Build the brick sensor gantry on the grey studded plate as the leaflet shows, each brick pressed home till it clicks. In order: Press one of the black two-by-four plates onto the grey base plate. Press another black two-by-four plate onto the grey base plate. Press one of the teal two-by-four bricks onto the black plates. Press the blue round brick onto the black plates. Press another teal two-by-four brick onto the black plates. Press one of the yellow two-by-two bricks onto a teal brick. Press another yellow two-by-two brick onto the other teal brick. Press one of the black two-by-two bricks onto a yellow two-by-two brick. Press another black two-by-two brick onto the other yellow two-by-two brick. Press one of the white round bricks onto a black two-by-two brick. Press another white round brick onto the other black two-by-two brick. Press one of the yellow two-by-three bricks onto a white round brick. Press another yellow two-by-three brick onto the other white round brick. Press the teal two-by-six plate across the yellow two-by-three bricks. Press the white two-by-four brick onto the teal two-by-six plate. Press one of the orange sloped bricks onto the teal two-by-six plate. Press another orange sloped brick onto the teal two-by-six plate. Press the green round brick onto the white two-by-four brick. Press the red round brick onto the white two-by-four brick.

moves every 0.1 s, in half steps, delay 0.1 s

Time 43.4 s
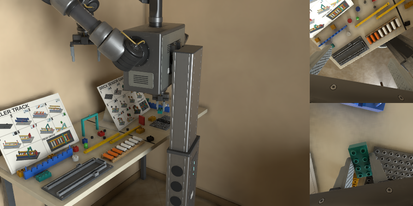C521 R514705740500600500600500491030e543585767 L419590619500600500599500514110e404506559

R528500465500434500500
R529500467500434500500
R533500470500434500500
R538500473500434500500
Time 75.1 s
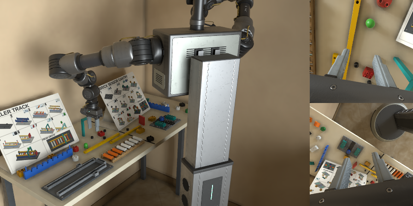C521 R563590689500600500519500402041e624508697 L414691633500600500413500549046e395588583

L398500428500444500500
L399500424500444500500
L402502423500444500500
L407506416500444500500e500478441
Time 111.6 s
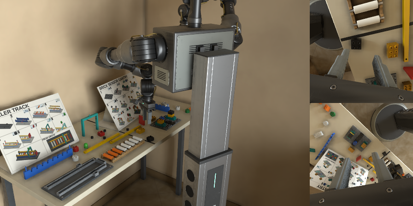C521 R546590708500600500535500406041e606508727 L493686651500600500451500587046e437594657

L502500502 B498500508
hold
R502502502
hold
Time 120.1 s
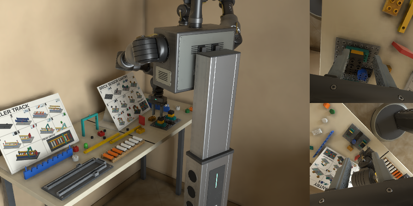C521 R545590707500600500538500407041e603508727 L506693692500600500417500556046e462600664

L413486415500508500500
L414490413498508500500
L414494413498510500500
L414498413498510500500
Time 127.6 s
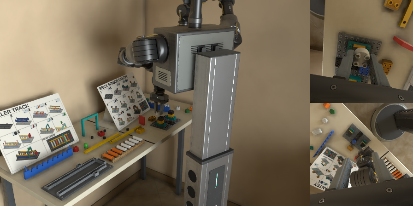C521 R545590707500600500538500407041e603508727 L513692698500600500417500555030e469597668

L505512507e511516498
hold
hold
hold
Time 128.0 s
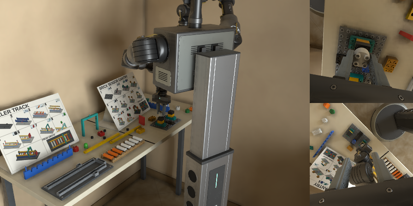C521 R544590707500600500538500407041e603508727 L514694700500600500417500555030e470599667

L500506498500498502500
L500512498498496502500
L500512500
L498510502
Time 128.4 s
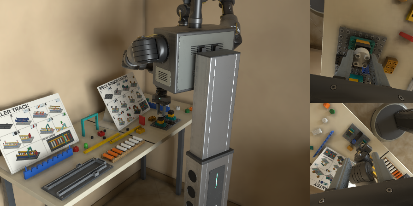C521 R544590707500600500538500407041e603508727 L514696699499600499416500554030e471600667

L500514500
L500518498
L500520498
L500520498
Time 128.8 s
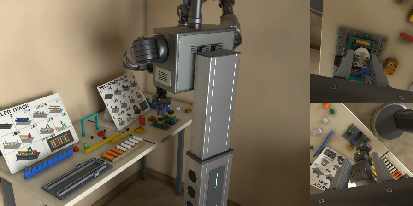C521 R544590707500600500538500407041e603508727 L514697700499600500416500554030e472601667

hold
hold
L500510498
L500502498
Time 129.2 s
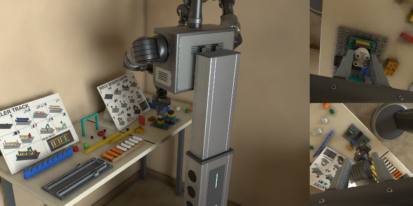C521 R544590707500600500538500407041e603508727 L514697700499600500416500554030e472601667

hold
hold
L500500498
hold
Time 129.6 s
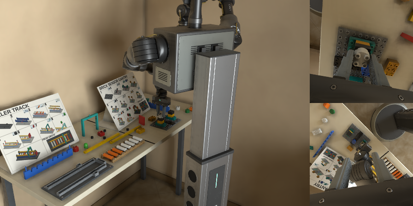C521 R544590707500600500538500407041e603508727 L514697700499600500416500554030e471601667

hold
hold
R500500500500500500505 L500500500500500500515
L500500500500500500511
hold
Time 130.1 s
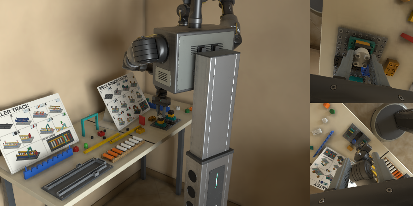C521 R544590707500600500538500407046e603508727 L514697700499600500416500554038e472601667

hold
R500512508 L495486497
R500530520 L489460494
R501554535 L469442483
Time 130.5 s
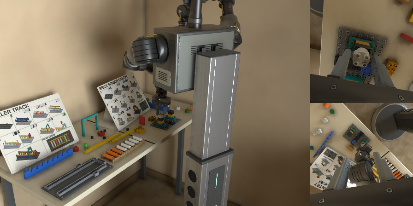C521 R544592708500600500538500407046e603509728 L513695699499600499416500554041e471600667

R500576549500498500500 L441440468e422448492
R501592555 L416448452e402438482
R501598557 L403452443e394444470
R501600557502498500500 L400456441e392456458
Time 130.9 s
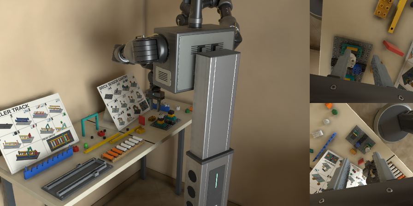C521 R545609719500600499538499408046e601522737 L499683691499600500416499554041e452589664

R502602558 L398458438e397452452
R502600558502496500500 L398462438e403442447
R504602560 L399466436e406446440
R502602562 L397470436e407460428
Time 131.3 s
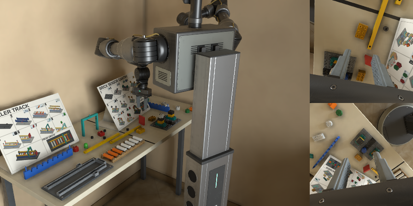C521 R545629730500600499540499409046e599536743 L479675679499600500416499554041e432579653

R502602562502498500500 L397472436e409468418
R500600559 L396474438e416468413
R502600558502498502500 L396476438e421472406
R502600560502498502500 L396476440500500500500e427472399
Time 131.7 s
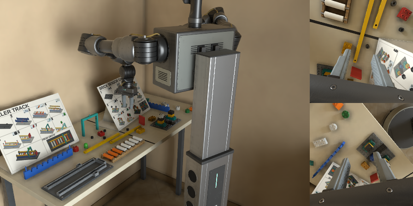C521 R545647741501600499541499409046e598547746 L462671668500600500416500554041e419574641

R502600560502496502500e494540509 L396478440e434474395
R500600559e480564506 L399480443e444476397
R500600561502498500500e487584505 L405484446e453488401
R500602561500498500500e487598503 L421488457e464496415
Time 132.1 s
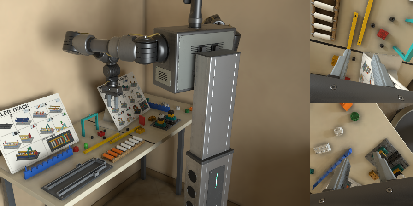C521 R546670754500600499543499410046e595564749 L439666655500600500416500554041e404568615

R502600562 L445496470e477500442
R502602562502498500500 L467502483
R502602560
R501598557502498502500
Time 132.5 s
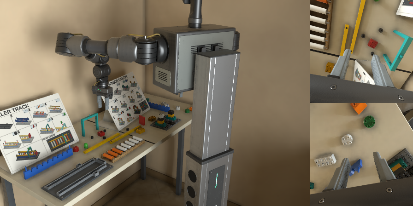C521 R546690765501600499544499410046e589580747 L431666651500600500416500554041e401568607

R498590551502498502500
R498574538
R498556522
R498534512
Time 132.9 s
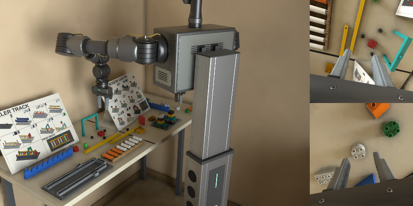C521 R546704773500600499545499411046e583591745 L431666651500600500416500554041e401568607

R497514504 L500498498
hold
R500500500
hold
R500502500
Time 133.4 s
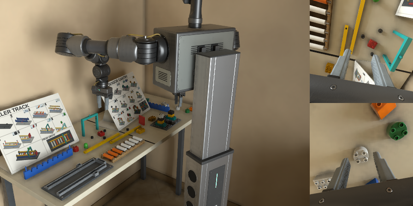C521 R546707773500600500545500411046e581595743 L431666651500600500416500554041e401568607

R500518502500498500500
R500532502
R498534500
R498524500
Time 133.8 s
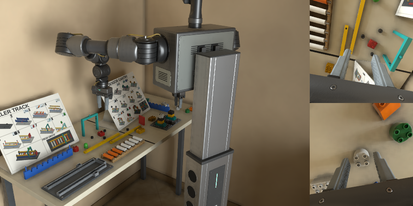C521 R546712774500600500546500411046e578599741 L431666651500600500416500554041e401568607

R500512502
hold
hold
hold
R500500500500500500460
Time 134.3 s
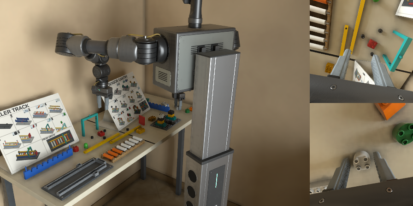C521 R546713774500600500546500411046e578601740 L431666651500600500416500554041e401568607

R500500500500500500460
R500500498500500500460
R500500498500500500469
hold
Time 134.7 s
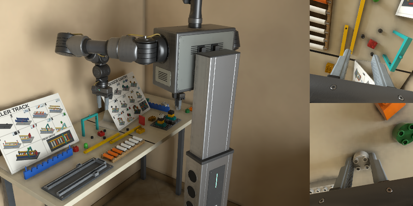C521 R546713774500600500546500411030e578601740 L431666651500600500416500554041e401568607

hold
R500484500
R499460496
R498438481500496500500
R496428452500490500500
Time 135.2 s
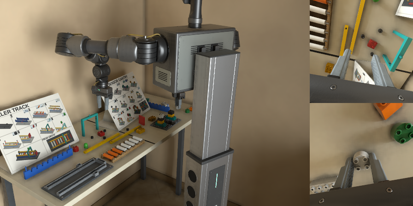C521 R546710774500600500546500411030e579598742 L431666651500600500416500554041e401568607

R491430425500480500500
R486438407500470500500
R482454400498464500500
R475466395498460500500
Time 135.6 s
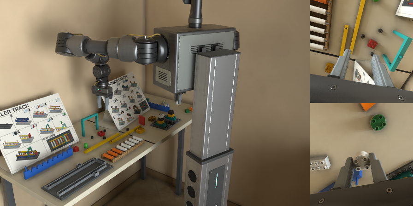C521 R544696759500600501559501419030e589584747 L432666651500600500416500554041e401568607

R467476393498460500500
R461482392498462500500
R455490399498466500500
R455496411500474500500
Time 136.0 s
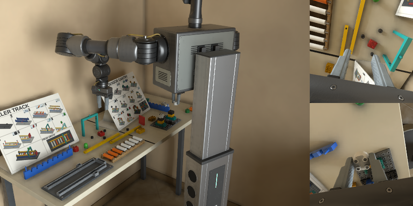C521 R538691738500600500578500437030e583582746 L431666651500600500416500554041e401568607

R462508435500484500500
R477520463
R491522486e477516491
R498514498e487506495 L502500500
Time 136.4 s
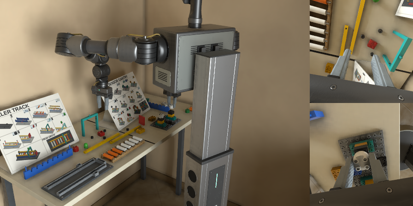C521 R531692727500600500584500446030e576585745 L431666651500600500416500554041e401568607

hold
hold
hold
R500504500
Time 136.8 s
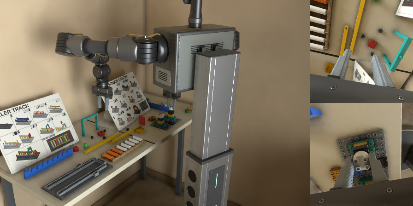C521 R531694727500600500584500445030e575585744 L432666651500600500416500554041e401568607

R502510500500498500500
R504512501
R502512500
R500514500
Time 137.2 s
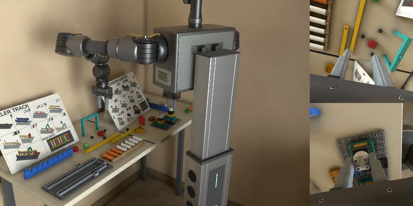C521 R531696727500600500584500446030e575586744 L431666651500600500416500554041e401568607

R500518498
R500520498
R500520498
hold
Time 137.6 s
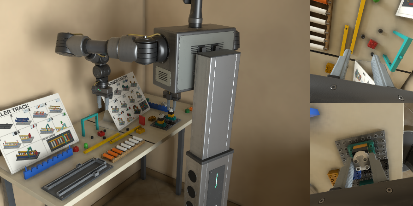C521 R531697727500600501584500446030e575588743 L432666650500600500416500554041e401568607

hold
R500510500
R500502498
R500500498
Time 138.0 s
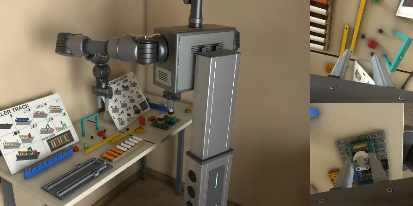C521 R531697727500600500584500446030e575588743 L432666650500600500416500554041e401568607

hold
hold
hold
R500500500500500500514
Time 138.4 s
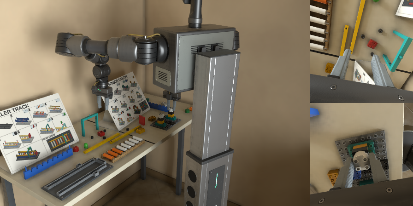C521 R531697726500600500584500446030e575588744 L431666651500600500416500554041e401568607

hold
hold
hold
hold
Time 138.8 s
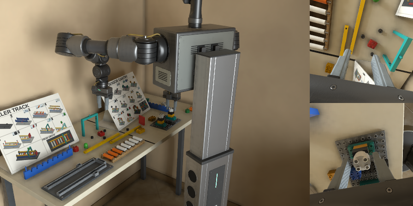C521 R531697727500600500584500446044e575588744 L431666651500600500416500554041e401568607

hold
R500486500
R498464500
R480448498
R450450494498502500500
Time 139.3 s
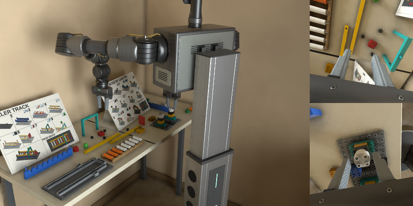C521 R530692727500600500584501446044e575584744 L432666651500600500416500554041e401568607

R422472492
R404502489500504500500e411508467
R402534488e408526459
R410554490500502500500
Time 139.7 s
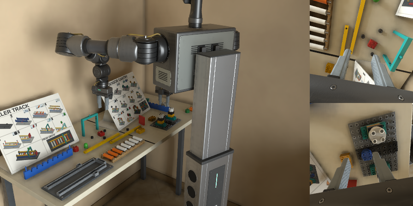C521 R516689725500600500583500445044e565583741 L431666651500600500416500554041e401568607

R425564495500502500500
R439564498
R457556499
R478546500
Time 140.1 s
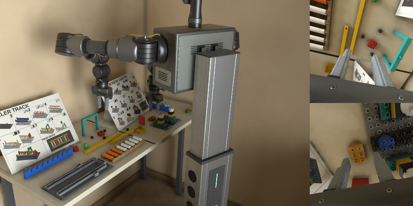C521 R502702724500600500583499444044e550592731 L431666651500600500416500554041e401568607

R492530500
hold
hold
hold
